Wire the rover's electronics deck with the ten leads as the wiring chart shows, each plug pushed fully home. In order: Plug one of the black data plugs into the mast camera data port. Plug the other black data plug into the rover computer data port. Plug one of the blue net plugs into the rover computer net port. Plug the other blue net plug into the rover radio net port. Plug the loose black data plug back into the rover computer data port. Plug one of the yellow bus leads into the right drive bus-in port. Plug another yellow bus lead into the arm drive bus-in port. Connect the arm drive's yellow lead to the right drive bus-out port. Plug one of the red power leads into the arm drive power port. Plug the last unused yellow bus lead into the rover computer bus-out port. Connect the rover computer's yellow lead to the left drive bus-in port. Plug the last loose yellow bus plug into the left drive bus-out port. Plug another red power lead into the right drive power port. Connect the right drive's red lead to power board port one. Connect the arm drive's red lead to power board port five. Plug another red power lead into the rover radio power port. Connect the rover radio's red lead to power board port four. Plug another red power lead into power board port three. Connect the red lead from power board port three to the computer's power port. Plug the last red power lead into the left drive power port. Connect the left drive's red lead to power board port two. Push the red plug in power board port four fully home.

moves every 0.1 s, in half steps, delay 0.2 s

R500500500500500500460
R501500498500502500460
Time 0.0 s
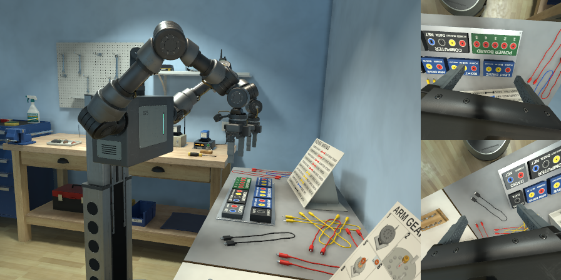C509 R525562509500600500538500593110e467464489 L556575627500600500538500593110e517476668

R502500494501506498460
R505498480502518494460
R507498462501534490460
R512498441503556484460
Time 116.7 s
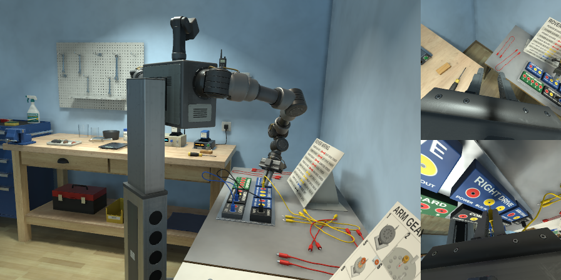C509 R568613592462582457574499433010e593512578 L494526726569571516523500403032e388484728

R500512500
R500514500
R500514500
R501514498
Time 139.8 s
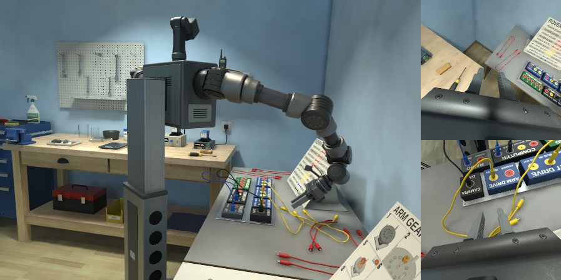C509 R588615537428567518524499597029e596518514 L494526726569571516522500403032e388484728

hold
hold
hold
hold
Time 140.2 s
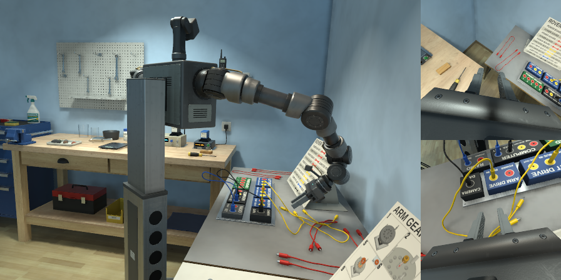C509 R588615537428567518524499597029e596518514 L494526726569571516522500403032e388484728

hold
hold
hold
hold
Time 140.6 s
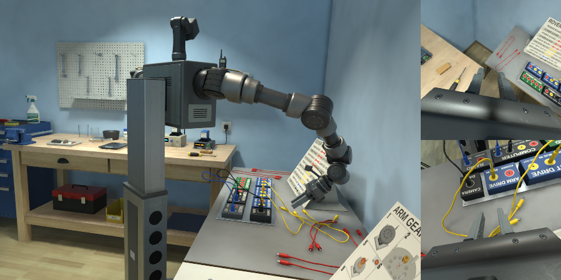C509 R588615537428567518524499597029e596518514 L494526726569571516522500403032e388484728

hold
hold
R500480500500500500493
R500458500
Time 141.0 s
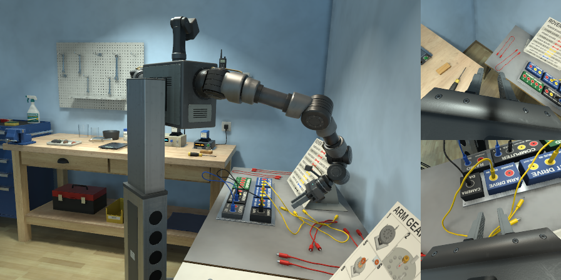C509 R588615537428567518524499597029e596518514 L494526726569571516522500403032e388484728

R500434500501498498500
R500422500505496498500
R499418504514488496500
R498420506525478494500
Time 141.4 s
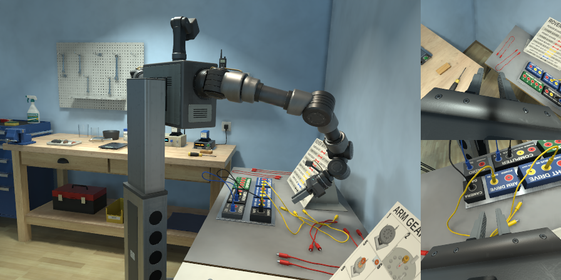C509 R588608537429568518524499597022e596513510 L495526726569571516522500403032e388484728

R500426506545462486500
R502432507564450480500
R499442508574440475500e484458461
R499454510579436473500e486464468
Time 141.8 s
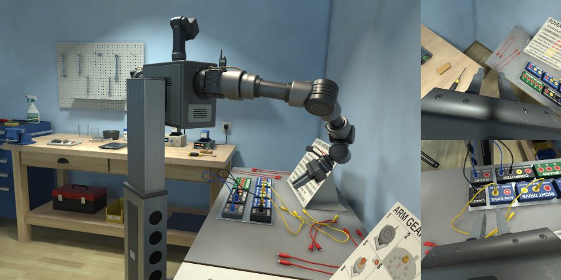C509 R588593538430569520510482598022e594503501 L494526726569571516523500403032e388484728

R499466510580434471500
R500472513581432467500
R500476513580432464500
R500480513579432462500
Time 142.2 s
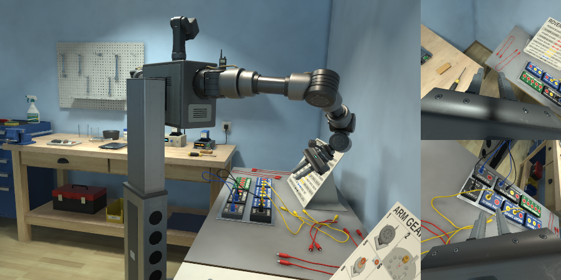C509 R588584539433569527467439572022e591497494 L494526726569571516523500403032e388484728

R500484513577434461500
R499484515578432459500
R499486515575432456500
R498490516575432456500
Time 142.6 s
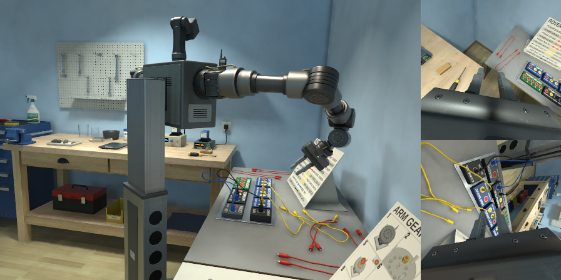C509 R588580542436569533430429512022e588495489 L494526726569571516522500403032e388484728

R498492516573434456500e484510480
R498494518573434454500
R498496516573434449500
R498498516573434449500
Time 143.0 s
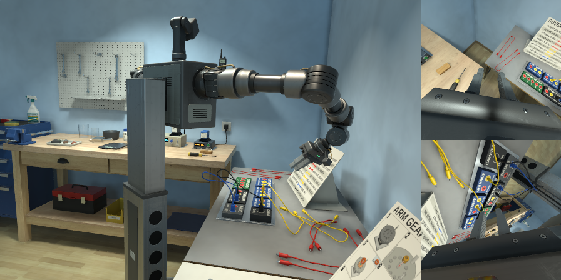C509 R588578545439569540423461449022e586495485 L494526726569571516522500403032e388484728

R499500515569436448500
R499502515570434446500
R498504516568436443500
R499506515567436441500
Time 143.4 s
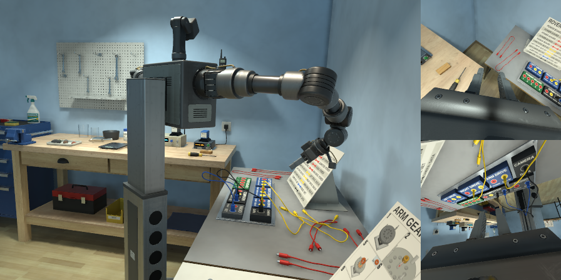C509 R587577548443567547451517415022e583496481 L494526726569571516522500403032e388484728

R499508515567436441500
R500510513566436438500
R500514513564438438500
R499516515565438436500
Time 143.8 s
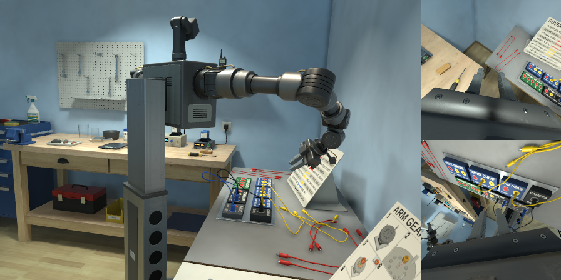C509 R587578551447566553503564423022e581497479 L494526726569571516522500403032e388484728

R499522515564438433500
R499524515562440433500
R500530513560440430500
R500538511560440430500
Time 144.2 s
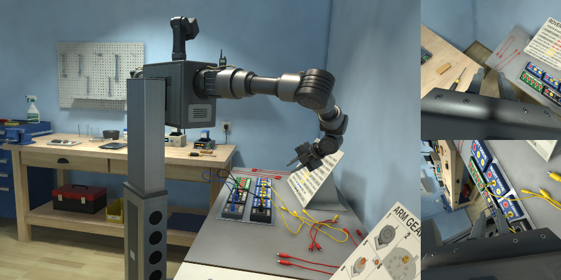C509 R587582554451563560563573474022e579499477 L494526726569571516522500403032e388484728

R502550511559442427500
R502564511557444429500
R502584511547454438500
R499598508535466453500
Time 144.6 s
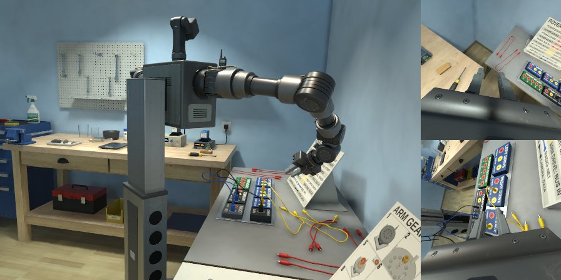C509 R587590556455560566589536528022e581502480 L494526726569571516522500403032e388484728

R497604503521480469500
R497592501510488482500
R500564500
R500534500501500496500
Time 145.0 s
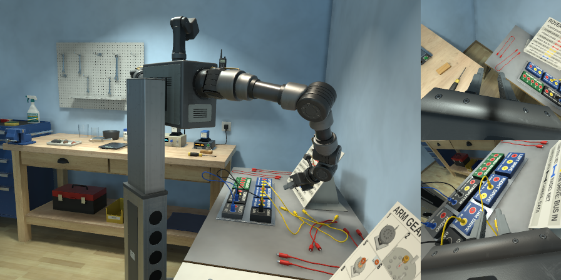C509 R587606558457557569586504551022e585509486 L494526726569571516522500403032e388484728

R500512500
hold
R500500500500500500500
hold
